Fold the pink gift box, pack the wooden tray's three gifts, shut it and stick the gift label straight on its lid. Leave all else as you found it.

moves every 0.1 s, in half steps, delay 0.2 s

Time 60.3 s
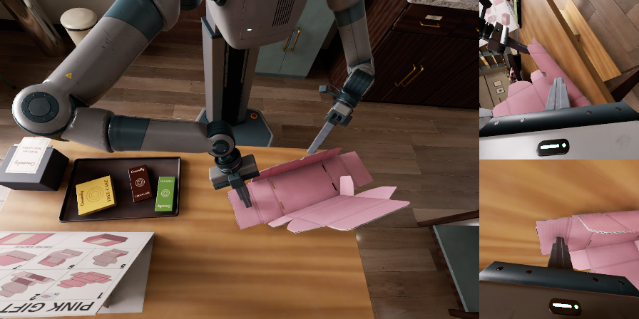C564 R523670292538585463592470527000e414600317 L575658334455558432532581549000e646655444

L516506465511498492500
L513508467510498493500
L511510472508500494500
L510512476508500494500
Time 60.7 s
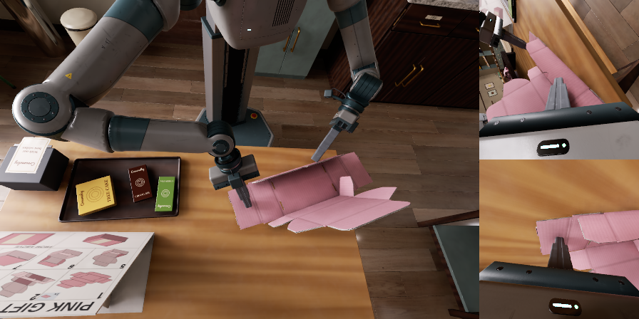C564 R523670292538585463592470527000e414600317 L578658328458564436535577554000e647653434

hold
L504504490
hold
hold
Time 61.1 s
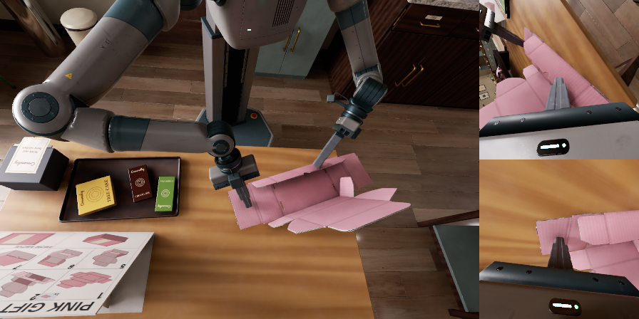C564 R523670292538585463592470527000e414600317 L579659324460568439537573558000e647651428

hold
L500498511494504503500
L499494527489508506500
L501492544484510510500
L506496554483510511500
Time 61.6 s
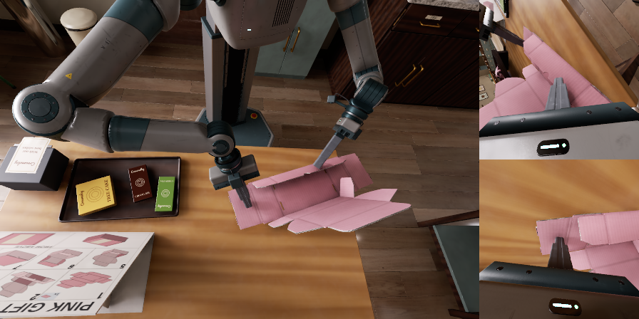C564 R523670292539585463592470527000e414600317 L579659324459568439537573557000e647651429

L514500565484512513500
L524508572484516513500
L542520579489518508500
L558532578493518507500
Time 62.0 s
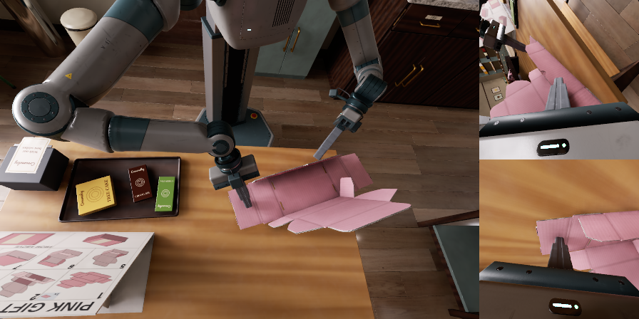C564 R523670292539585463592470527000e414600317 L580658332451560436536580548000e651651443

L572536564496520504500
L576536540497520503500
L568526508499518501500
L549516484500516500500
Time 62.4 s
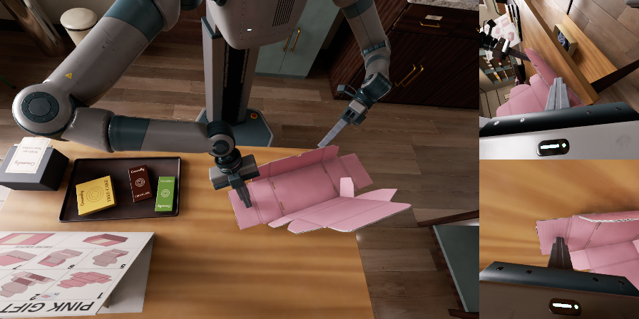C564 R523670292538585463592470527000e414600317 L589662345442554439537584539000e660642463

L533504467500514500500
L523496458501512499500
L516494456503512497500
L511496455504510496500
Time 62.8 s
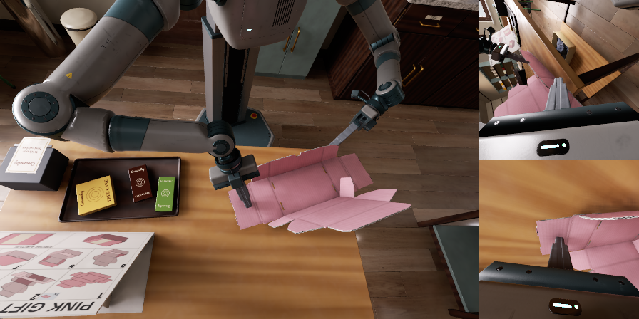C564 R523670292538585463592470527000e414600317 L598666345436553445540585535000e665636463

L506496455504510496500
L499496456504510496500
L493494459503512494500
L486492460503512494500
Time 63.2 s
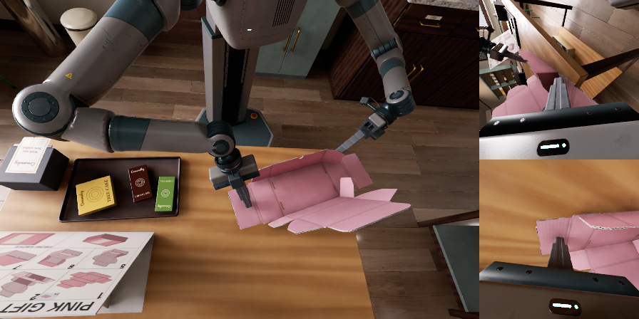C564 R523670292538585463592470527000e414600317 L601665338433555450544584533000e664637453

L480488460503510494500
L475488460503510494500
L472490466503510494500
L470490470503512494500
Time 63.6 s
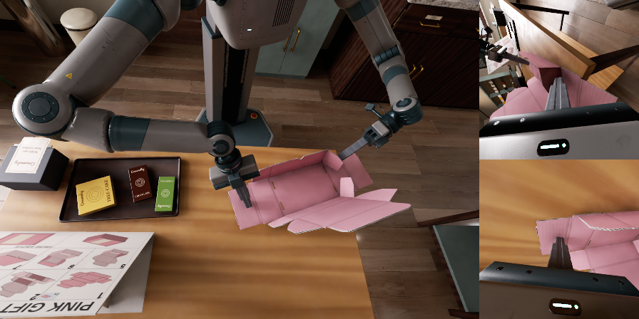C564 R523670292538585463592470527000e414600317 L599664331431558456548582532000e663637442

L467492479503512494500
L465494484503512494500
L463498492503510494500
L465500496503508494500
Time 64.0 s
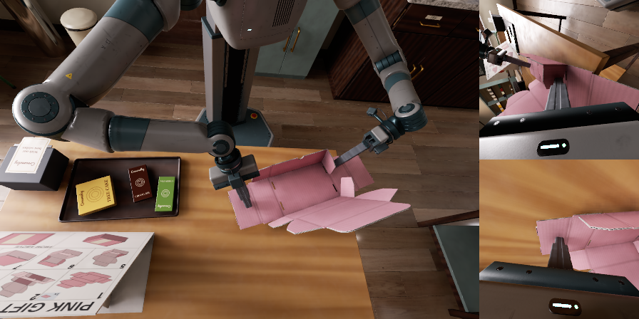C564 R523670292538585463592470527000e414600317 L594662326430560462553580529000e661637432

L466500500503506494500
L470500501
L480500503503504497500
L490502501501502499500
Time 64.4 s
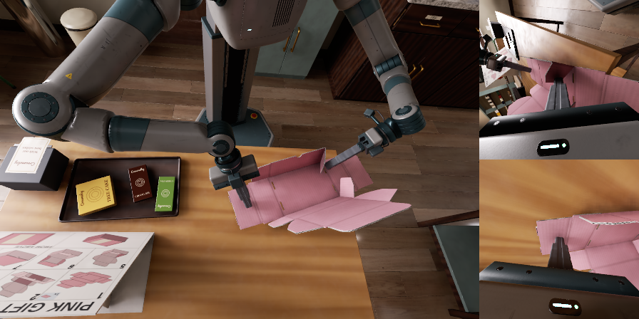C564 R523670292538585463592470527000e414600317 L588662325430563467557577528000e660637427

L496500499
hold
hold
hold
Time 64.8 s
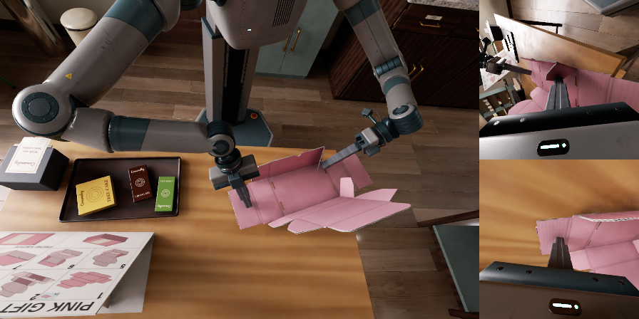C564 R523670292538585463592470527000e414600317 L586662326431565468558576528000e659637425

hold
hold
L497500497
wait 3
L521492490499500501500
L545486480499500504500
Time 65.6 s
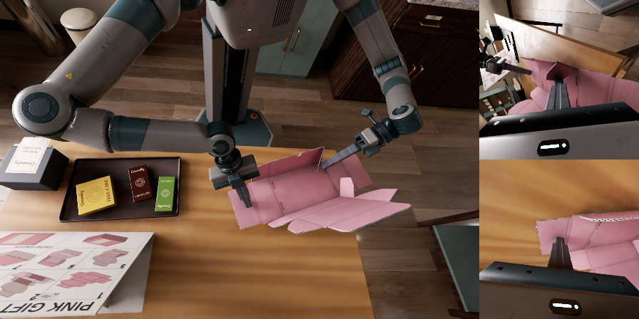C564 R523670292538585463592470527000e414600317 L586662325431564468558576528000e659637425

L566482482
L572484490499502504500
L574488500499504504500
L576492506499504504500
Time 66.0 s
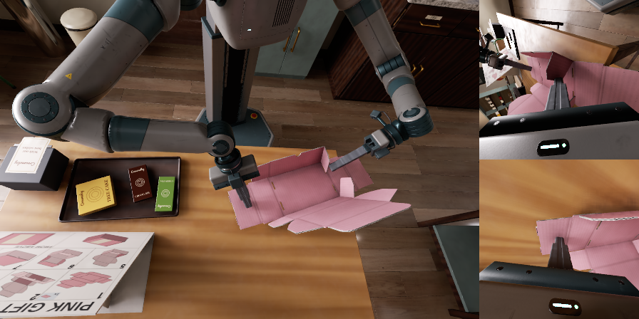C564 R523670292539585463592470527000e414600317 L593660323429563468557578527000e660635425

L575496513499504504500
L575498516497502506500
L572502524497502506500
L568504525497502506500
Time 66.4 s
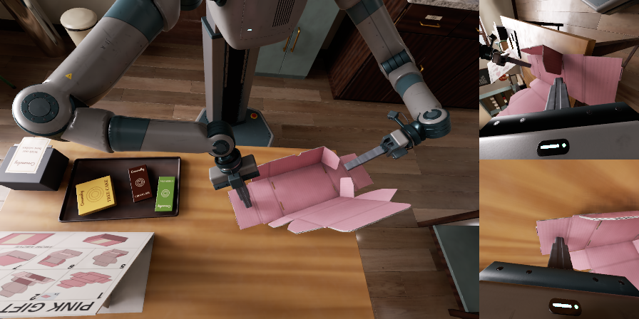C564 R523670292539585463592470527000e414600317 L606658324427561469555580525000e663632428

L548504520
hold
L506500503
hold
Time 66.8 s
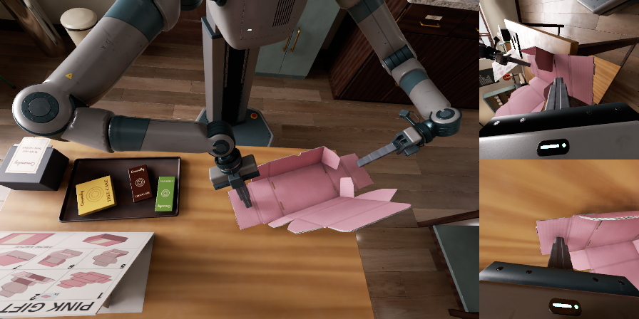C564 R523670292538585463592470527000e414600317 L617659328425558469553582523000e666631433

hold
R499504507507496501530 L517502506500500500540
R500474511510490499500 L533502513499502501540
R496456513511490497500 L545502517500502503529
R500444514511494492500 L542500520
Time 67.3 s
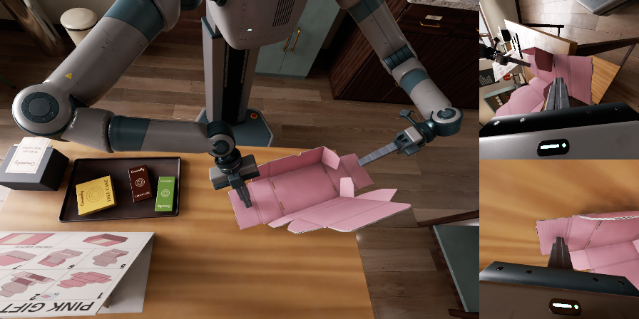C564 R524669292539585464591469528010e414600316 L618659329425558469553582523012e666631434

R504440518516506487500 L540500520499502501500
R507448521523518483500 L540504520499502501500
R513456521525526480500 L538508516499502501500
R514460520527530482500 L535510516499502501500
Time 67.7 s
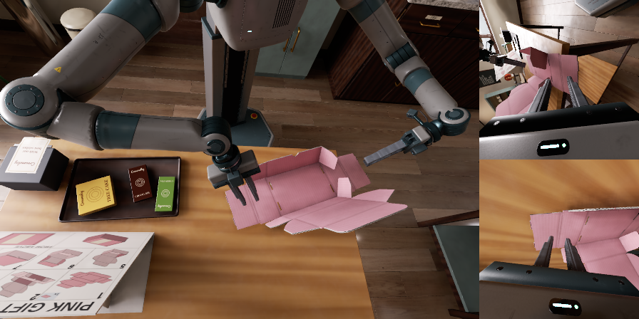C564 R524662294543586472589464528030e411595317 L625659331424557469552582522041e668630436

R516462521527530482500 L530510513
R518466524528530480500 L527510513499502501500
R521468527527530479500 L521512510
R524472527528530480500 L518514510500502503500
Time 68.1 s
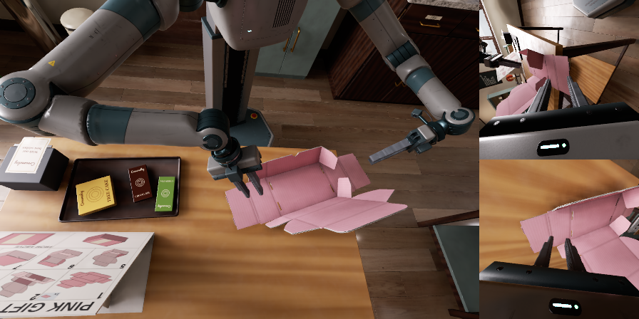C564 R526655298548585477588452507030e409593318 L632661334423556470551583521041e668629438

R527472530527528482500 L514520508
R528476531527528482500e506504497 L513526507
R527480533525528480500 L513534507
R527484533528530480500 L511540506
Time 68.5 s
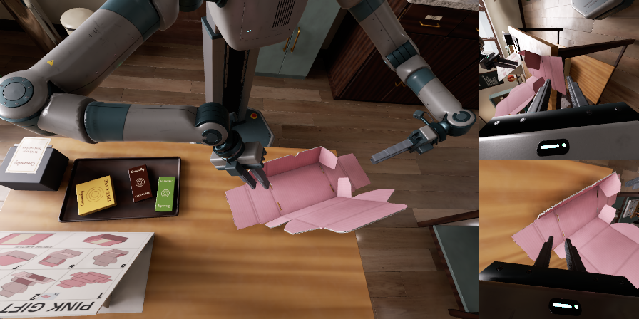C564 R530649302554582482580443483030e409594318 L635663335421554470551584520041e668629438

R527488533528530480500 L508544506499500501500
R528490534530528482500 L507544504
R531494537531524483500 L504542504
R533498541535520484500 L503540503
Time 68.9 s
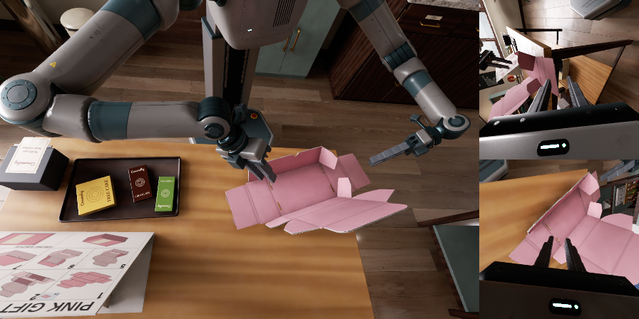C564 R535646307560578485569439460030e410596318 L637670336421554471550584520041e666631438

R534500542538518484500 L496540501
R534502545540516486500 L490540499
R537502548540516486500 L480538494
R541504550538516487500e520528494 L473534493
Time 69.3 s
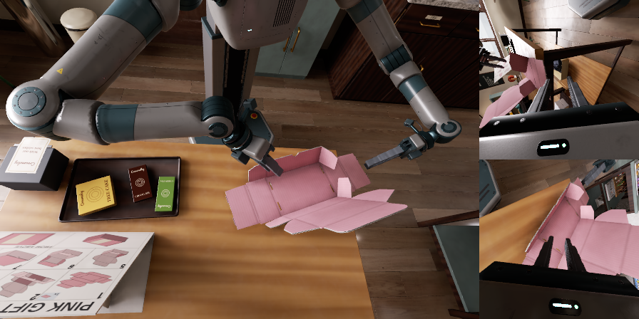C564 R541646313566575492557444440030e412600318 L638677336421553470549585520041e664634437

R542508551537518486500 L470526490
R544510552538518484500 L469518492
R547512555538516484500 L466510489
R544514552537516486500 L463504489
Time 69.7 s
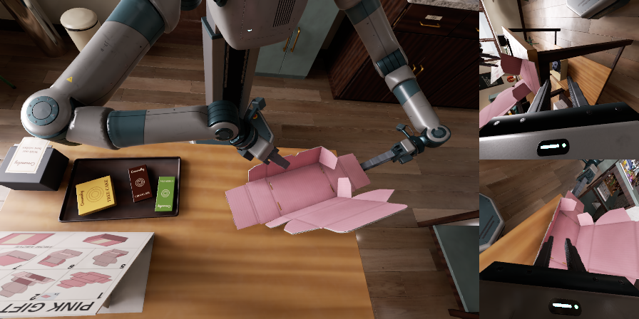C564 R548647321571570502546455423030e415604318 L634683335421553470550585520041e662637436

R533510538527512490500 L472500492
hold
hold
hold
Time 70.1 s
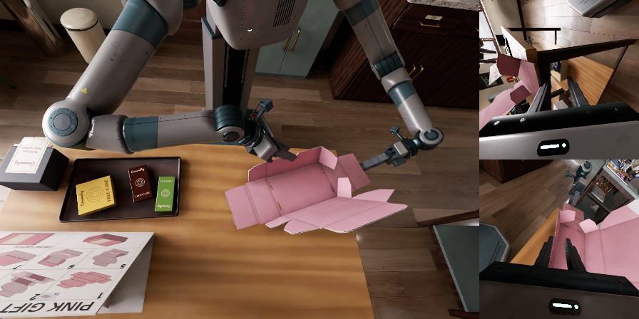C564 R555649330577563509535470411030e419613319 L629685333421553470550585520041e660639435

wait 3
R499500501 L500498503
R497500500 L500496503
hold
L500496503
hold
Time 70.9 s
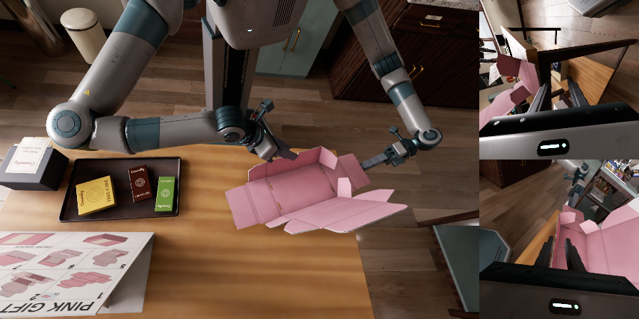C564 R556649330578562509534471410030e419613319 L628685333421553470550585520041e660639435

hold
R503510508492500497500
R507522513482498493500
R511530514479498490500
R513532510479498490500
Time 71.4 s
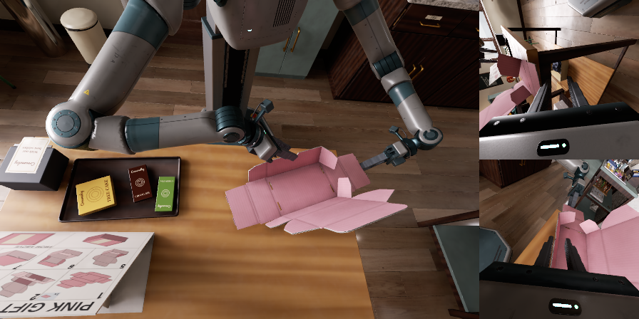C564 R556650330578562509534470411030e419614319 L629684333421553470550585520041e660639435

R514532503e508532511
R518532499492500497500 Le504496496
R521530496
R524530496
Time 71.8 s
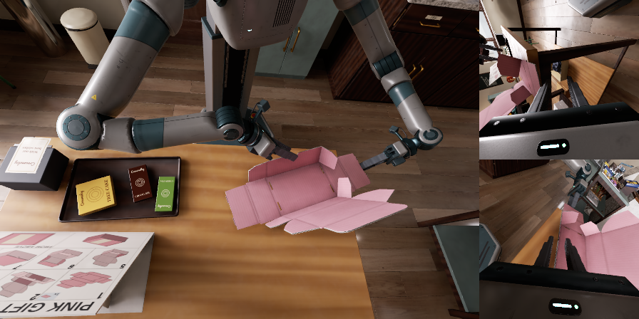C564 R558655332581559503533459415030e419620322 L629684333421553470550585520041e660639435

R523532494499500499500
R520530492
R513522496
hold
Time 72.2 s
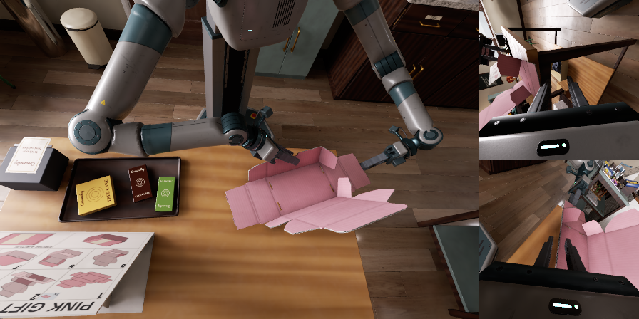C564 R562661331581558502533457416030e423625323 L629684333421553470550585520041e661638435

hold
hold
hold
R500498500500502500492
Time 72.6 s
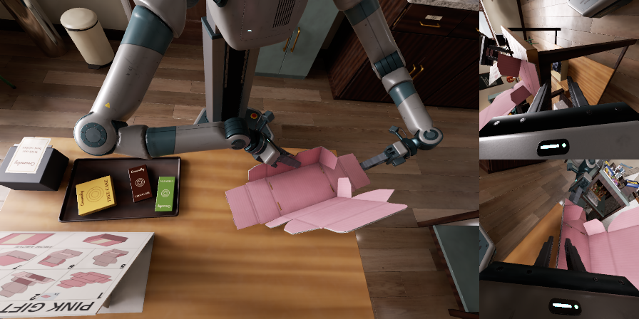C564 R564664330581558502533457416030e424626323 L629684333421553470550585520041e661638435

hold
R499498501
R499498501500500500492
hold
R499498501500500500494
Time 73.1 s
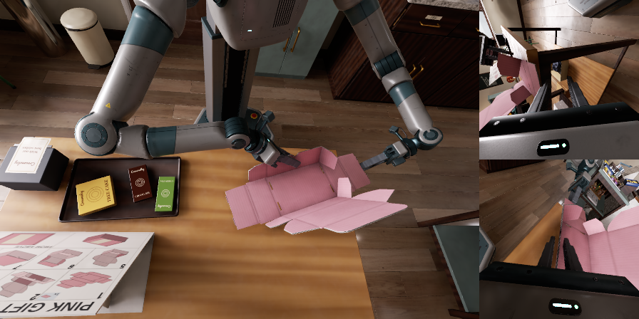C564 R564664330581558501532457416022e424627323 L629684333421553470550585520041e661638435

hold
R499498501500500500497
hold
hold
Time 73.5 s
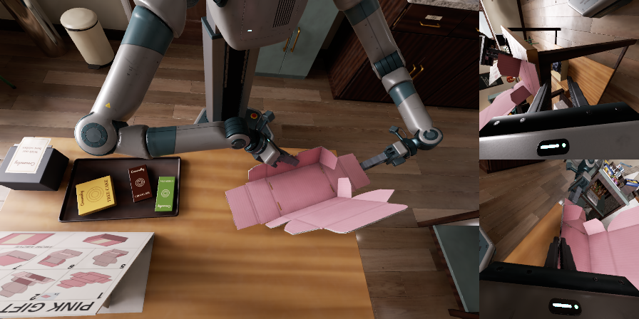C564 R564664330581558501532457416006e424627323 L629684333421553470550585520041e661638435

hold
R499500501500500500497
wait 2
L499488501
L496474501
L497460500
L499450501
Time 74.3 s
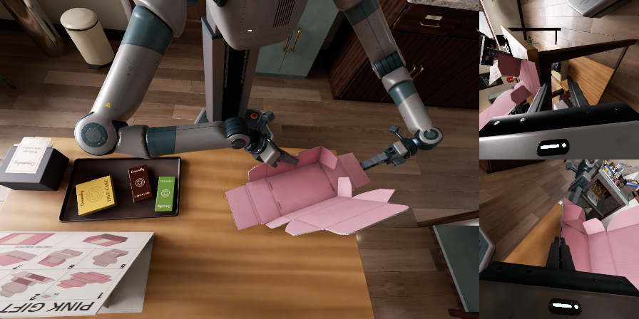C564 R564664330581558501532457416003e424627323 L629684333421553470550585520041e661638435

L497440500501500499500
L493434499
L486428494501500496500
L479428493503500494500
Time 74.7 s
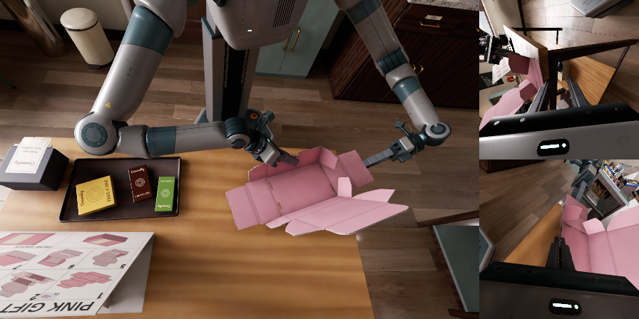C564 R564664330581558501532457416003e424627323 L628675333421554470550584520041e663636436

L472430492503500492500
L466432489503500492500
L460438486503500492500
L453442484503502492500
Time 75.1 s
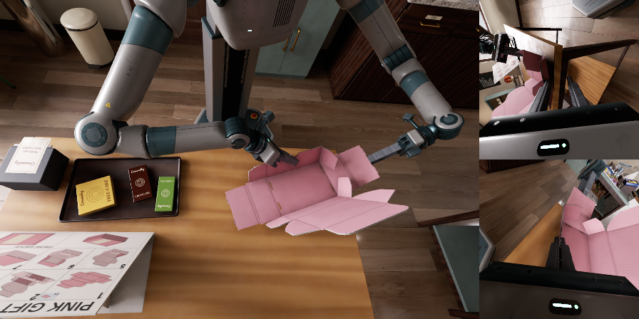C564 R564664330581558501532457416003e424627323 L625664331424558471553582521041e666631436

L449448483504502490500
L446454483503500489500
L446464483503500489500
L448470482504500490500
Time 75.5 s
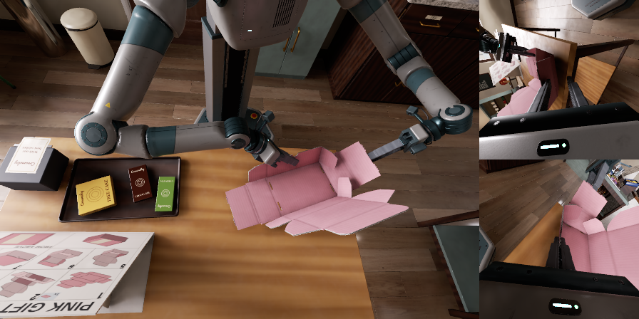C564 R564664330581558501532457416003e424627323 L617654329427563473558578523041e667628432

L448476482504500490500
L451480482504500490500
L453486484503500492500
L458490486501500493500
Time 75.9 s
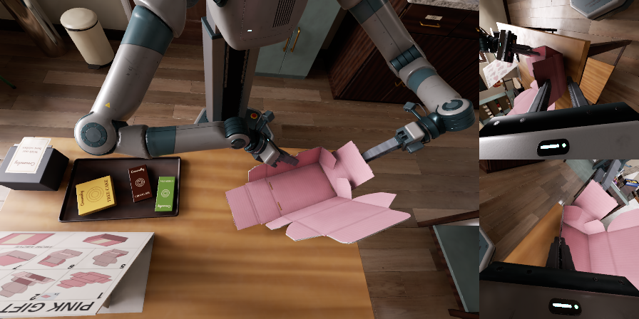C564 R564664330581558501532457416003e424627323 L609650325431568474563574525041e667626425

L472494492501500496500
hold
L494498500
hold
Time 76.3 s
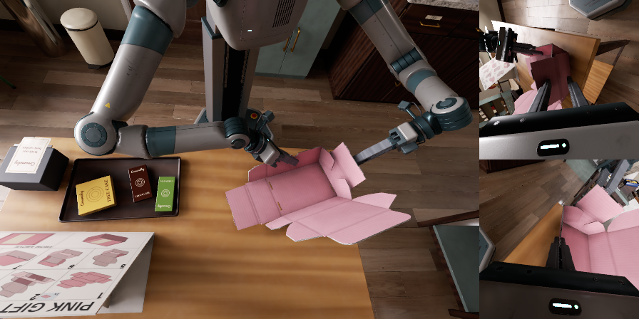C564 R564664330581558501532457416003e424627323 L603648323434571475566571526041e665625420

hold
R500498500506500503500
R501498499514500506500
R503496497523500508500e517468472
R503496494527500510500
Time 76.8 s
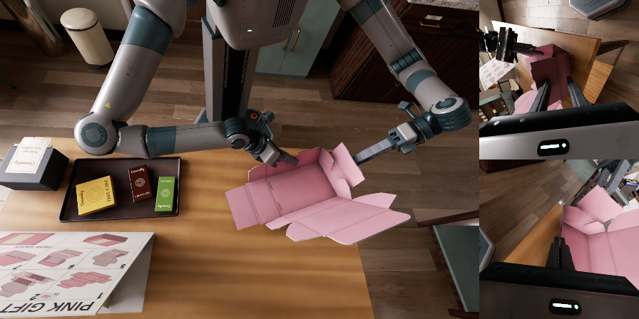C564 R564664330581558501532457415003e424627323 L602648323434571475566571526041e665625419

R504496493530500513500
R503496492533500513500
R504498490533500513500
R503498492530500513500
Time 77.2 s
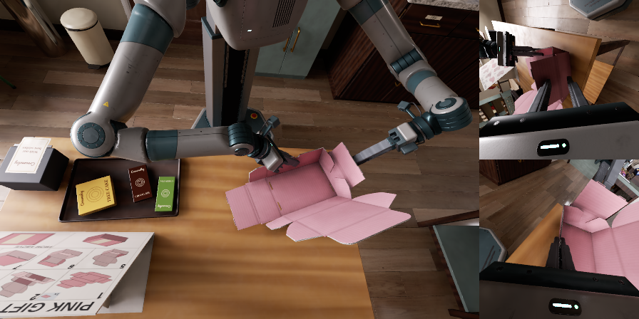C564 R564663329578562511534472410003e427621318 L602648323434571475566571526041e665625419

R504498493525500511500
R503498494523502508500
R501500496518502507500
R503500497511502506500
